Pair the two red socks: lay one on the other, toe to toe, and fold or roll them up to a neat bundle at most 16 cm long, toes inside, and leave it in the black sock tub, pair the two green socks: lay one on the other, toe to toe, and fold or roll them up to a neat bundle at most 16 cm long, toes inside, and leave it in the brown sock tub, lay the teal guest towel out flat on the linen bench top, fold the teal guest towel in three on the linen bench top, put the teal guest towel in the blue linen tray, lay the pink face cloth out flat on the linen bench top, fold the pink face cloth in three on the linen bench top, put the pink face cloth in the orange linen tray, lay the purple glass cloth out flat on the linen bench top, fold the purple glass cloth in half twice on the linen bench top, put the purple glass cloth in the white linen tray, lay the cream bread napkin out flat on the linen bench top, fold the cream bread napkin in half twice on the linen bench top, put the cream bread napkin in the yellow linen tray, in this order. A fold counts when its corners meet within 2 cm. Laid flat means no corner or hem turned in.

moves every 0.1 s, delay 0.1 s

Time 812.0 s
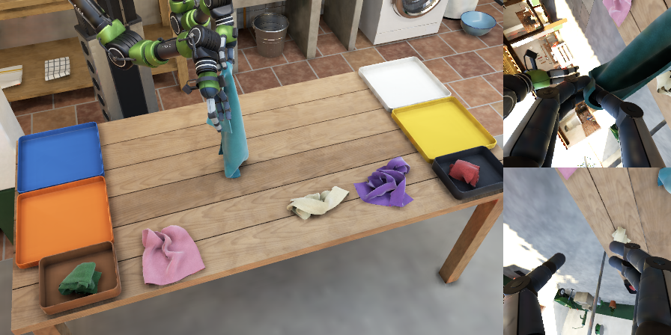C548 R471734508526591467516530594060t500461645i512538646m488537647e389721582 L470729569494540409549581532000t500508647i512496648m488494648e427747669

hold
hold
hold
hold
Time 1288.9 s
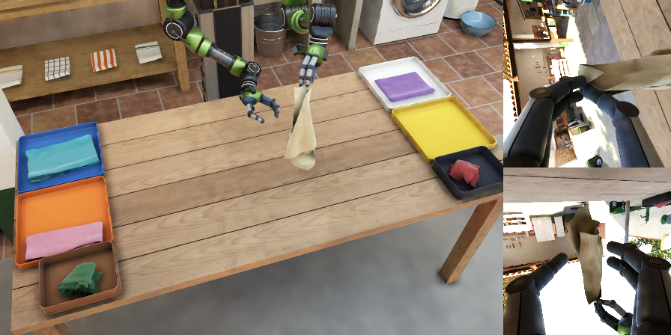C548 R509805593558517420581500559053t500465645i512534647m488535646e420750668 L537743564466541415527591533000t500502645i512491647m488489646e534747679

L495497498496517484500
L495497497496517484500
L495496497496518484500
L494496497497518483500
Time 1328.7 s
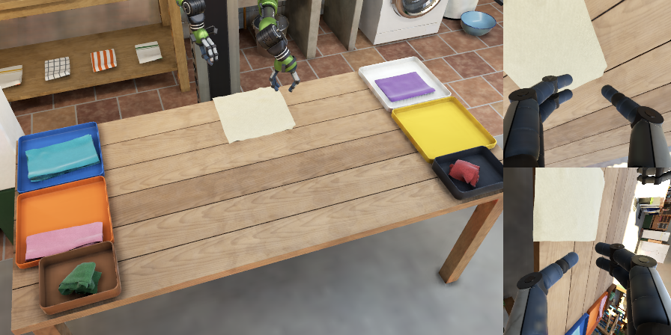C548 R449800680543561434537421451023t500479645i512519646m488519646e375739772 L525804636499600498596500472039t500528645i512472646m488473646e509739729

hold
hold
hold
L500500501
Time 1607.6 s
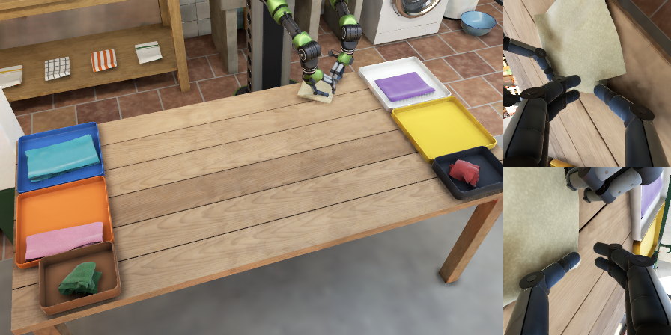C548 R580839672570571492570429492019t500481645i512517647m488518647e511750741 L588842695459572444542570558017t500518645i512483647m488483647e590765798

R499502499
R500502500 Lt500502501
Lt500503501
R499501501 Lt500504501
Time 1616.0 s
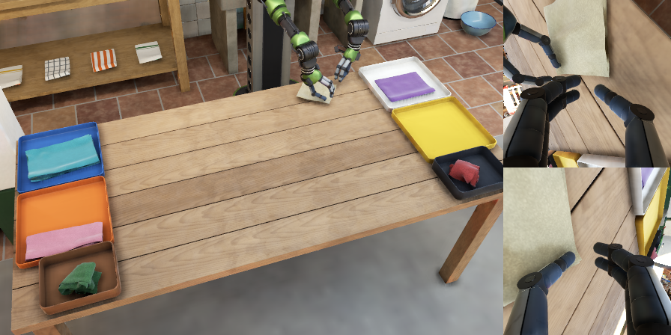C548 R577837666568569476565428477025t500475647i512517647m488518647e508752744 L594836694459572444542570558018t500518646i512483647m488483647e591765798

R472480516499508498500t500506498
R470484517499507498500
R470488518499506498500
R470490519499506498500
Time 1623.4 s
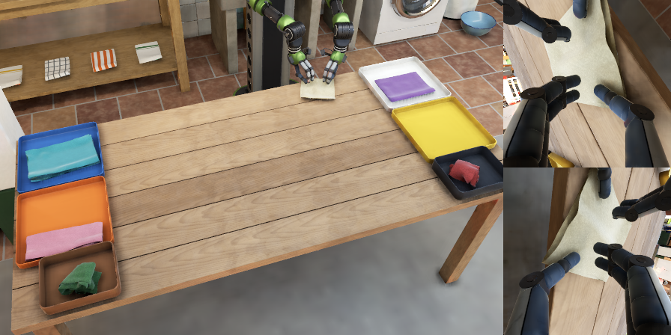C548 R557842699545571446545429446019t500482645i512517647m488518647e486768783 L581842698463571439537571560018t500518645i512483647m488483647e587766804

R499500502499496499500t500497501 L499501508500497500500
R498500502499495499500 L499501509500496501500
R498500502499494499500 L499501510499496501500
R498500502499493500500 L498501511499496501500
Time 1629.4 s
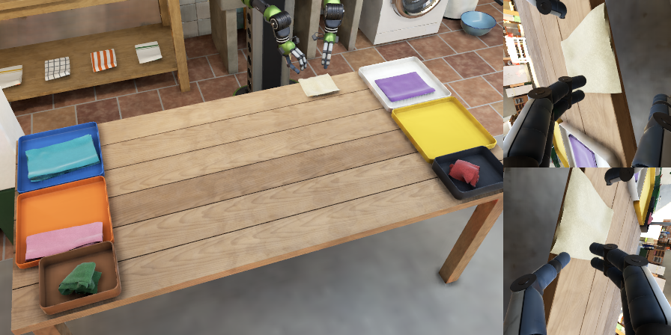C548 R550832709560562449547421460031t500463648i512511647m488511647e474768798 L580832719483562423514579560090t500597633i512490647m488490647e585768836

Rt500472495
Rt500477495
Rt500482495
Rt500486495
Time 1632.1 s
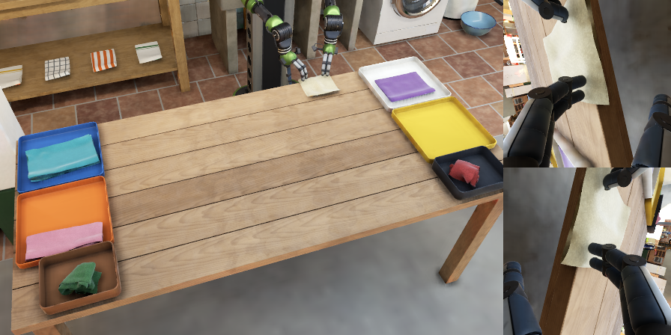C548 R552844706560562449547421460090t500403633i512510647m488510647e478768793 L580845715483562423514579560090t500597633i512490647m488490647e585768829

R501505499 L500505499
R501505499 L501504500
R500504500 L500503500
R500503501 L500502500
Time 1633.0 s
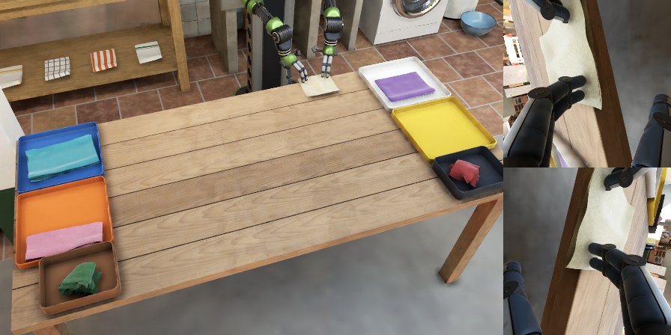C548 R552847705560562449547421460090t500403633i512510647m488510647e479768792 L581847715483562423514579560090t500597633i512490647m488490647e585768828

Rt500513509
Rt500511508
Rt500513508
Rt500513507
Rt500514507
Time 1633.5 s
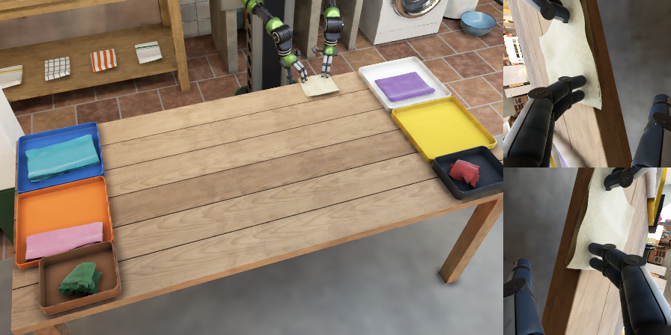C548 R552847705560562449547421460079t500414640i512510647m488510647e479768792 L581847715483562423514579560090t500597633i512490647m488490647e585768828

Rt500514506
Rt500514505
Rt500514505
Rt500515504
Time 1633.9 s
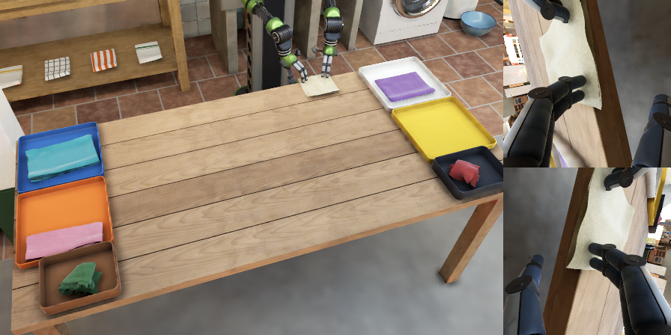C548 R552847705560562449547421460062t500431648i512510647m488510647e479768792 L581847715483562423514579560090t500597633i512490647m488490647e585768828

Rt500515503
Rt500515503
Rt500515502
Rt500515501
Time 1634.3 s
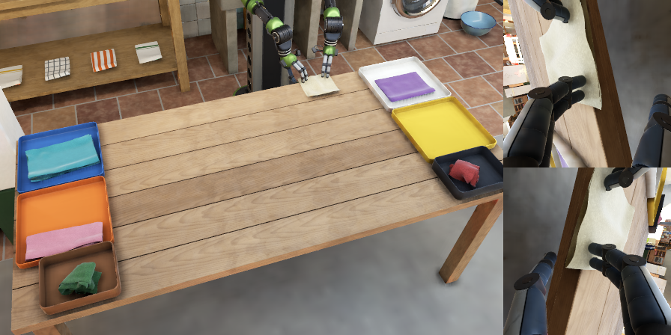C548 R552847705560562449547421460044t500449653i512510647m488510647e479768792 L581847715483562423514579560090t500597633i512490647m488490647e585768828

Rt500515500
Rt500515500 Lt500498501
Rt500513499 Lt500489508
Rt500510499 Lt500491506
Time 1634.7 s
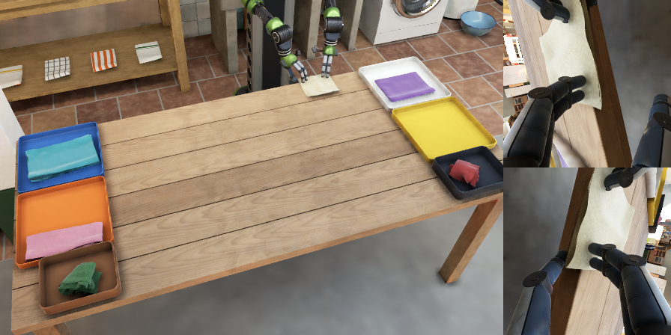C548 R552847705560562449547421460026t500467654i512510647m488510647e479768792 L581847715483562423514579560089t500597633i512490647m488490647e585768828

Lt500487508
Rt500505498 Lt500487507
Lt500486507
Lt500486506
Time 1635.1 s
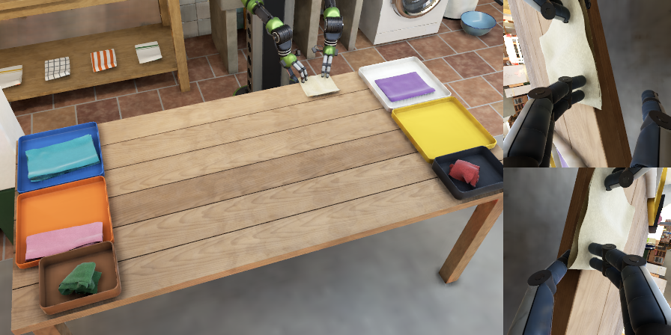C548 R552847705560562449547421460017t500476653i512510647m488510647e479768792 L581847715483562423514579560075t500583642i512490647m488490647e585768828

Rt500503498 Lt500486505
Rt500504498 Lt500486505
Rt500506498 Lt500485504
Rt500509497 Lt500485503
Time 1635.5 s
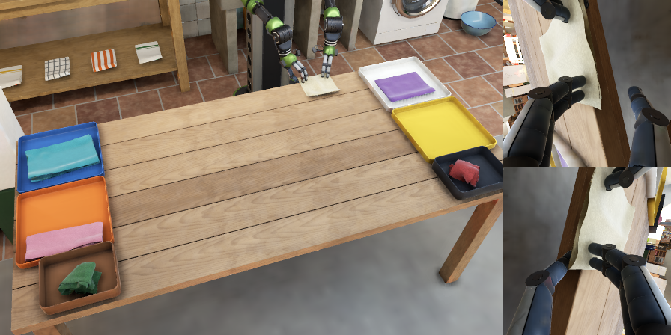C548 R552847705560562449547421460014t500479650i512510647m488510647e479768792 L581847715483562423514579560058t500566649i512490647m488490647e585768828

Rt500511497 Lt500485503
Rt500513496 Lt500485502
Rt500513496 Lt500485501
Rt500512496 Lt500485500
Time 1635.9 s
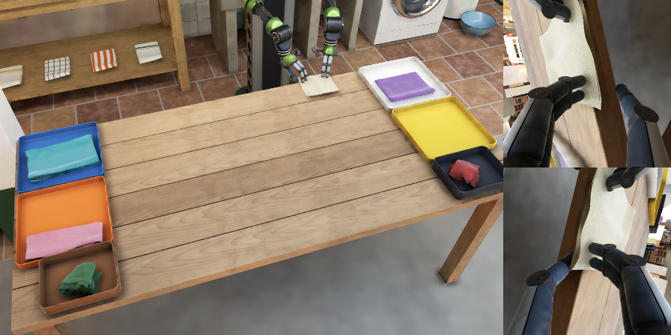C548 R552847706560562449547422459009t500484649i512511647m488510647e478768792 L581847715483562423514579560040t500547653i512490647m488490647e585768828

Rt500511496 Lt500485500
Rt500508496 Lt500485499
Rt500505497
Rt500503498
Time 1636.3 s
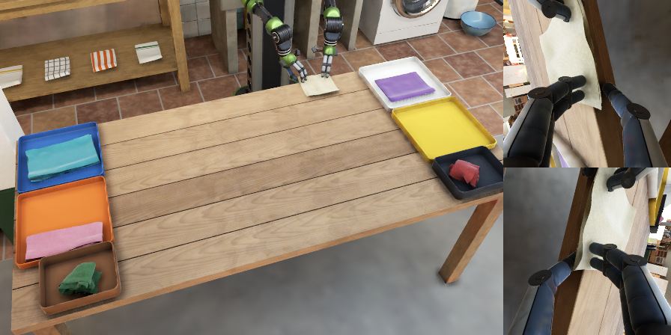C548 R552847706560562449547422459007t500487648i512511647m488511647e478768792 L581847715483562423514579560022t500529653i512490647m488490647e585768828

Rt500504498 Lt500496499
Lt500497499
Rt500506497 Lt500497499
R500498499 L500500501t500497499
Rt500508497 L499500502t500497499
Rt500509496 Lt500498499
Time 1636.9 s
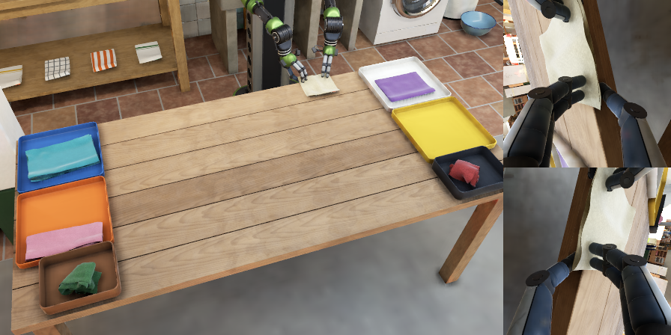C548 R552847706560562449547422459006t500487646i512511647m488510647e478768792 L581847715483562423514579560013t500521651i512490647m488490647e585768828

R500498500 L499499502t500498499
Lt500498499
R500498500t500508497 L499499502t500497498
Rt500507498
Rt500506499 L500500502t500497498
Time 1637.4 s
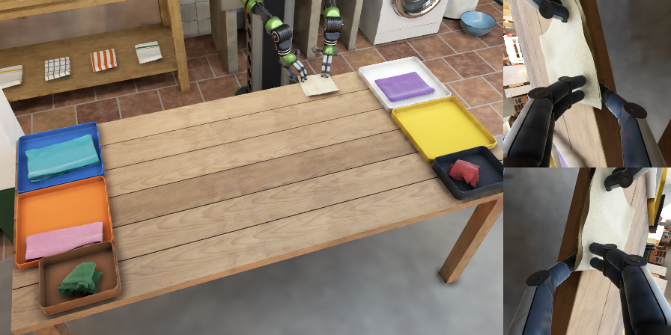C548 R552847706560562449547421460005t500489645i512512647m488511647e478768792 L580847715483562423514579560010t500517649i512490647m488490647e585768828

Rt500505499 Lt500496498
Rt500504499
Lt500496498
Rt500503498
hold
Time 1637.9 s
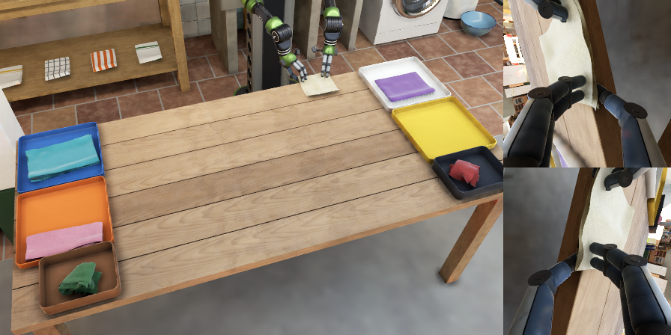C548 R552847706560562449547421460005t500490646i512512647m488511647e478768792 L580847716483562423514579560006t500513647i512490647m488490647e585768828

Rt500502498
Rt500500501i500494499m500494499 Lt500494499i500505500m500505500
L499499501t500493499m500506500
R500499500t500499500i500494499m500494499 Lt500493499i500506499
R500499501t500501499i500493499m500494499 L499499501t500496499i500503499m500504499
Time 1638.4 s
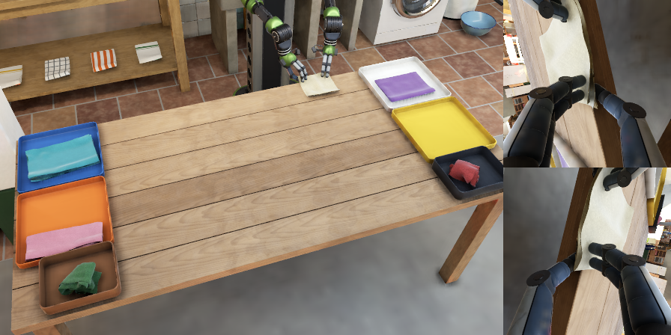C548 R552846706560562449547421460004t500488646i512510647m488509647e478768792 L580847716483562423514579560004t500511647i512490648m488490648e585768829

Rm500493499 L499498501t500492496i500507497m500507497
R499499502i500493499 L499498502t500490495i500508497m500509496
R499499502i500497499m500497499 L499497502
R499499503t500508497i500494497m500495497 L499497503t500490496i500508497
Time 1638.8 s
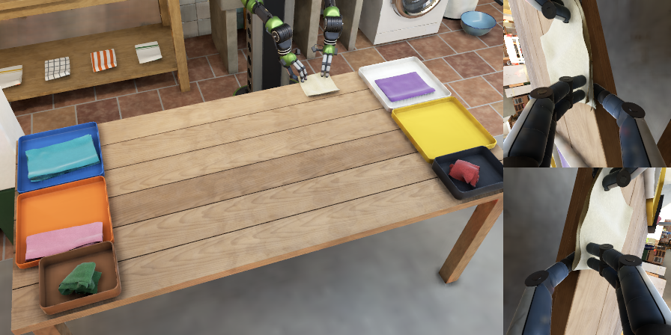C548 R552846706560561449547421460004t500485647i512507648m488506648e478768793 L580846716483562423513579560003t500511647i512491648m488491648e585768829

R499499503t500511496i500492496m500493496 Lt500489496i500509497
Rm500492496 L500498502t500488495m500509496
Rt500510496
Li500510496
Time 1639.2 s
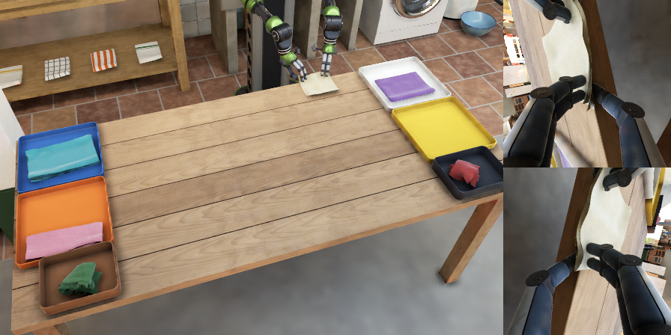C548 R552845706560561449547421460002t500487646i512507647m488506647e478768793 L580845716483562423514579560002t500510647i512490648m488491648e585768830

hold
hold
hold
hold
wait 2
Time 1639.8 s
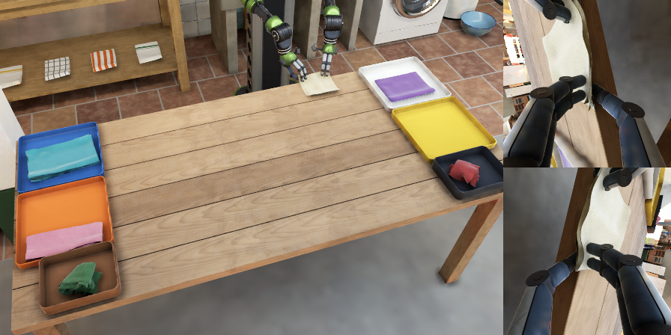C548 R552845706560561449546421460002t500488646i512507647m488506647e478768793 L580845716483562423513579560001t500510647i512490648m488492647e585768830

R499498501 L500498501499500500500
R499496501500500500500 L500495501
R499492501499500499500 L500491501
R499488502 L500487500498500500500
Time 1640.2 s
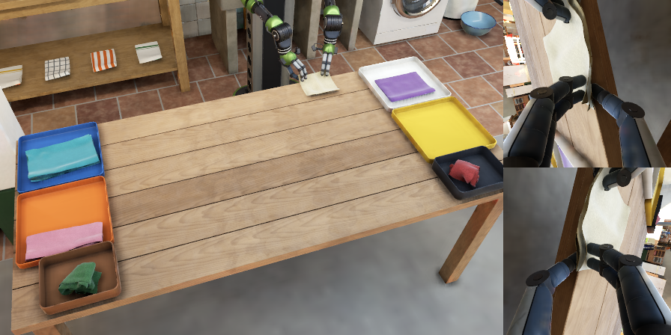C548 R552845706560561449546421460001t500488645i512507647m488506647e477768793 L580845716483561423513579560001t500510646i512490648m488492647e585768830

R499483502498500498500 L500483500497500501500
R499480501498500498500 L500480500497500501500
R500476499497500498500 L500475499497500501500
R500473497497500498500 L501472497496500501500
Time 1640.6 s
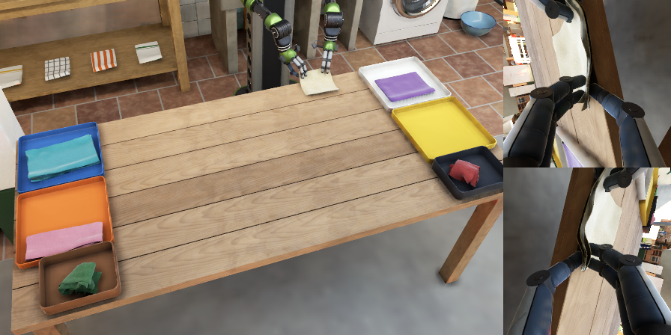C548 R552840707561559448545420461000t500489645i512507647m488505647e476768795 L580840716482559422513580558001t500509646i512491648m488492647e585768832

R501469494497500497500 L502469494496500501500
R502466491497500497500 L503467491495500501500
R504463487497500496500 L504464487495500501500
R505461484497500496500 L506463484495500501500
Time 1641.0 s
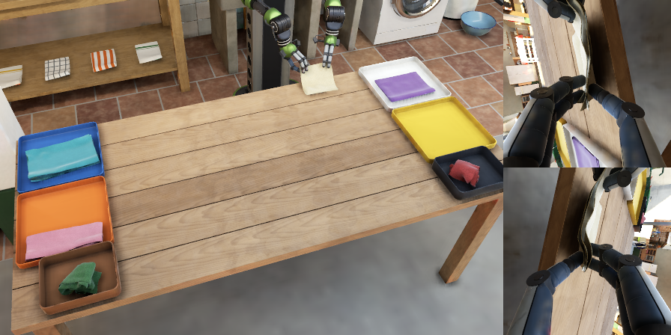C548 R552831705563556446543417464000t500489645i512506647m488505647e475768797 L581831714482556419512583555001t500509646i512491648m488492647e585768834

R508460481496500496500 L509461482495500501500
R511460481496500496500 L512461481495500501500
R516462481497500496500 L517462482495500501500
R521464482497500497500 L521464483495499501500
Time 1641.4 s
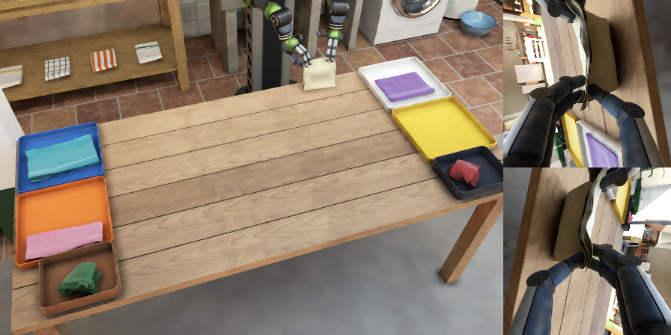C548 R555819699565551444539414467000t500489645i512506647m488505647e476768795 L583819708481551416511586550001t500509646i512491648m488492647e585768832

R526467482497500497500 L526467483
R529472483497500497500 L530470482496500501500
R533477483497501497500 L534476482496501500500
R536482484 L537482482497502500500
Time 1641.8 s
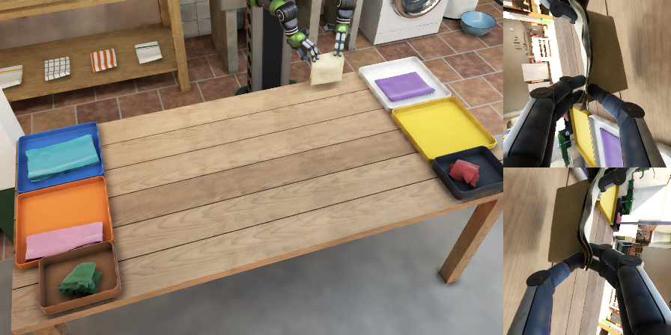C548 R562808693567547443536412469000t500489645i512506647m488505647e480768789 L591808703481547414510588546001t500509646i512491648m488492647e585768827

R539486486498502498500 L540487483497502500500
R541488488499503499500 L542488485498502500500
R542489490499503499500 L543490487498503500500
R542490492499503499500 L544491490
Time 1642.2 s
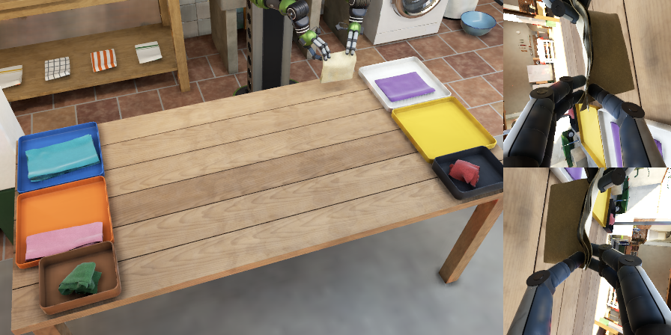C548 R575803688567545440533410470000t500489645i512506647m488505647e487768781 L603803697479544413511590543001t500509646i512491648m488492647e587768820

R543492494499503499500 L545491491498503500500
R543493496499502499500 L545492493
R544494497499502499500 L545494495499502500500
R544494498499502499500 L544494496499502500500
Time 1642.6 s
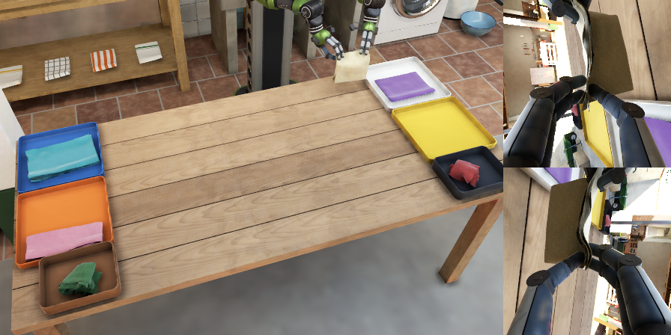C548 R589801685565543438532410470000t500489645i512506647m488505647e496766775 L618800693475543413512590541001t500509646i512491648m488492647e591768812

R542495500499502499500 L543495497499502500500
R539496501499502499500 L541496498499502500500
R535497501499502499500 L537497500
R532497502 L533498500499501500500
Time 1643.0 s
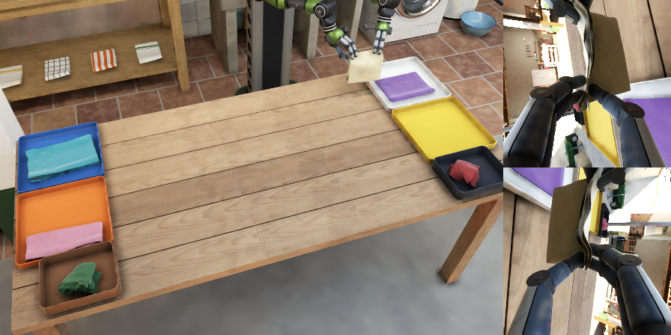C548 R603799685564542436530409471000t500489645i512506647m488505647e505763770 L632799692473542413512591540001t500509646i512491648m488492647e597766806

R528498503500501499500 L529498500499501500500
R524498502500501499500 L525499500
R520498502 L521498500500501500500
R516499502 L517499501500501500500
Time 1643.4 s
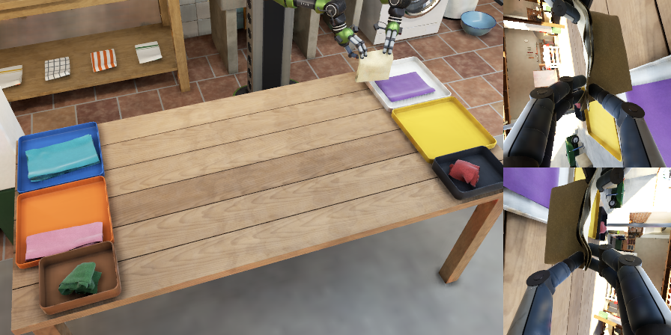C548 R613799685563541434529409470000t500489645i512506647m488505647e512760767 L642799692472541413513591539001t500509646i512491648m488492647e602764802

R510498502 L511498501
L505499501
hold
hold
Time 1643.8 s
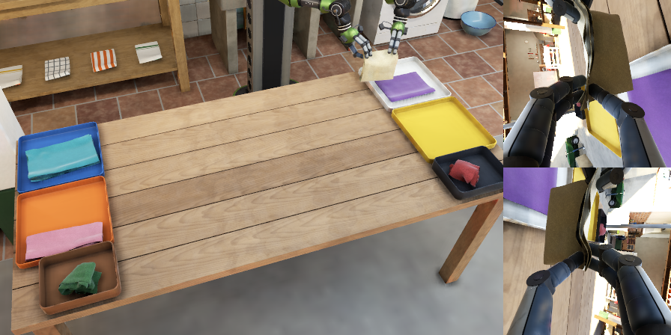C548 R617799686563541434528409470000t500489645i512506647m488505647e515759766 L647799692471541414513591539001t500509646i512491648m488492647e605763800

hold
hold
hold
R498499500499501500500
L498498501
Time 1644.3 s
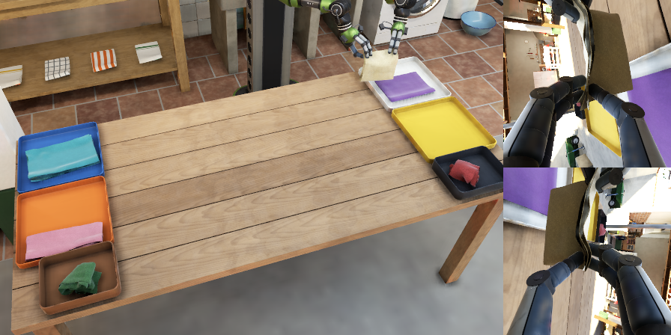C548 R618799686563541434528409470000t500489645i512506647m488505647e515759766 L647799692471541414513591539001t500509646i512491648m488492647e605763800

hold
R498500500500500500500
hold
R498499500
hold
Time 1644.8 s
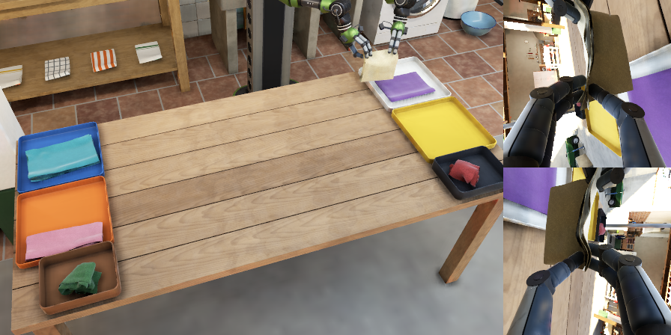C548 R617799685563541434528409471000t500489645i512506647m488505647e515759766 L646799692471541413513591539001t500509646i512491648m488492647e605763800

hold
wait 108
B502500500
B508501501
B516503503
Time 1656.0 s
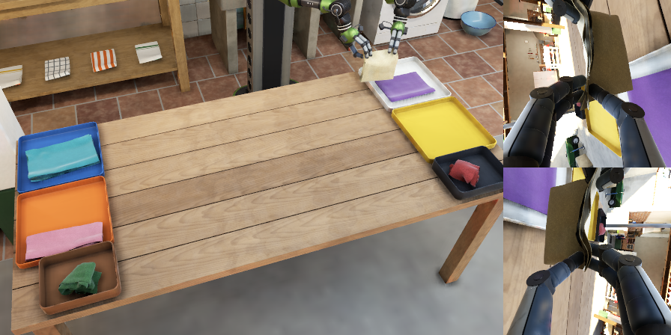C548 R617799685563541434528409471000t500489645i512506647m488505647e515759765 L646799692471541413513591539001t500509646i512491648m488492647e605763800

B524504504
B531505505
B537507506
B542508508
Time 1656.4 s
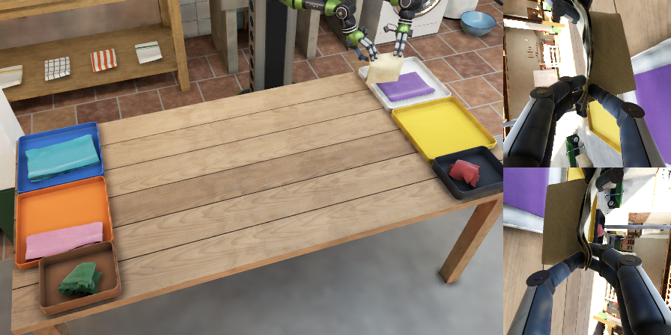C548 R623798678563541434528409471000t500489645i512506647m488505647e521759756 L652799685472541413512591539001t500509646i512491648m488492647e610763792

B546508508
B550509509
B553509509
B554510509
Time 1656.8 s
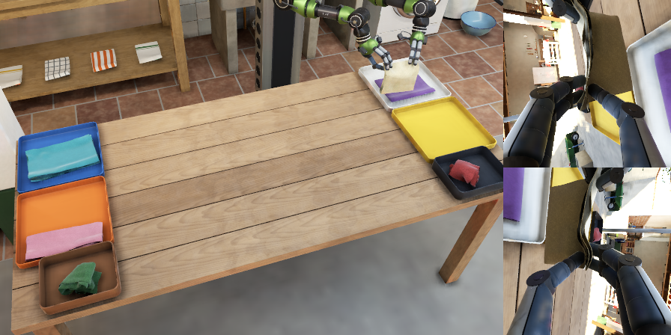C548 R637799662565541436529409472000t500489645i512506647m488505647e532759739 L666799670474541412511591539001t500509646i512491648m488492647e621763776

B555510509
B555510510
B553509510
B550509509
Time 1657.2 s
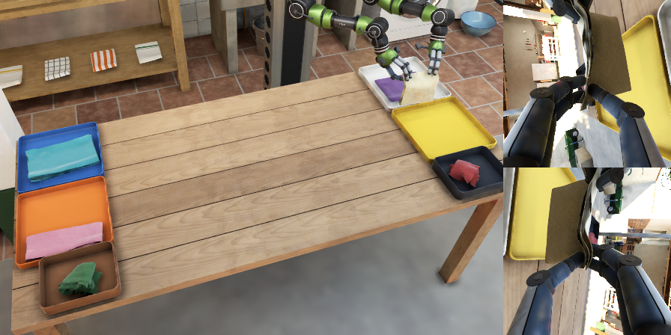C548 R654799644567541438530409472000t500489645i512506647m488505647e547759717 L683799652477541412510591540001t500509646i512491648m488492647e634763758

B546508508
B542507507
B537506506
B531506505
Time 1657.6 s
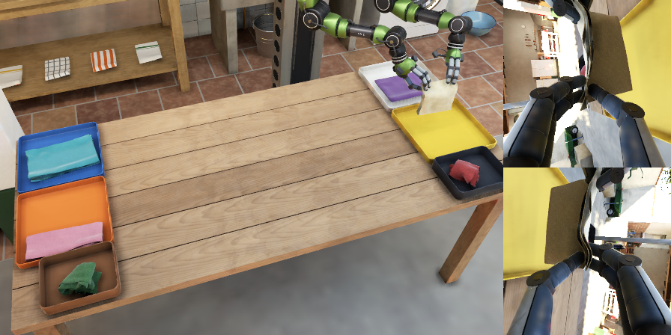C548 R669799628568541440531409473000t500489645i512506647m488505647e559759700 L697799638479541411509591540001t500509646i512491648m488492647e646763742

B524504504
B516503503
B509502502
hold
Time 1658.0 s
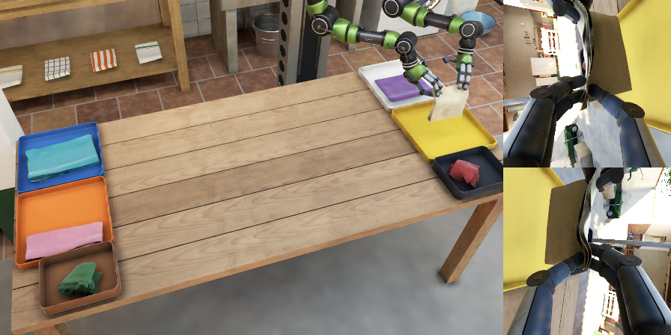C548 R677799620569541441531409473000t500489645i512506647m488505647e566759690 L705799630480541411509591540001t500509646i512491648m488492647e652763734

hold
R498499501
hold
hold
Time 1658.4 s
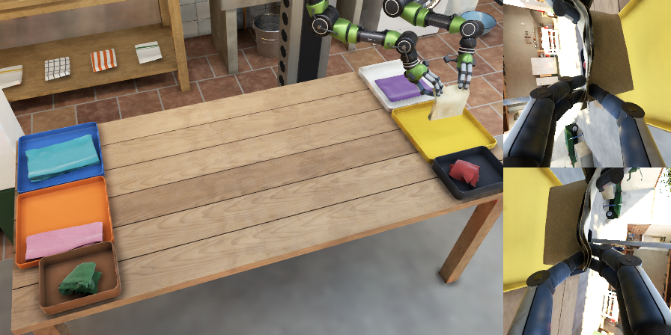C548 R677798621569541440531409474000t500489645i512506647m488505647e567759690 L705798630480541411509591540001t500509646i512491648m488492647e653763733

hold
hold
L499498501
hold
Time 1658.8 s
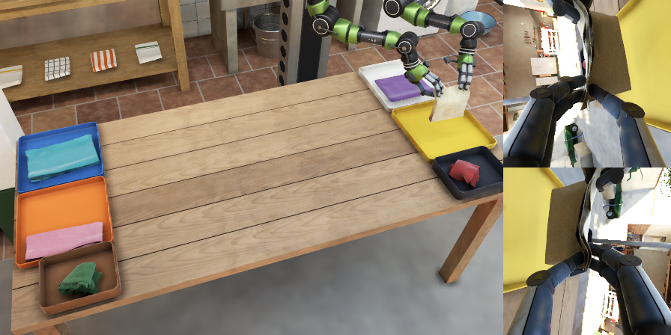C548 R677799620569541441531409474000t500489645i512506647m488505647e567759689 L705799630480541411509591540001t500509646i512491648m488492647e653763733

hold
hold
hold
hold
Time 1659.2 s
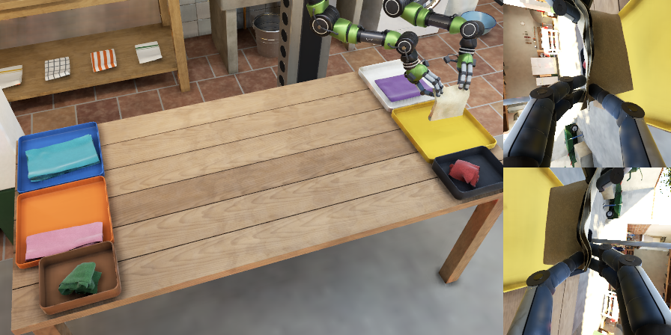C548 R677799620569541441531409474000t500489645i512506647m488505647e567759689 L705799630480541411509591540001t500509646i512491648m488492647e653763733

hold
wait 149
R500501497 L500500498
R501503494 L501502494501500500500
R502505490501500501500 L502504490
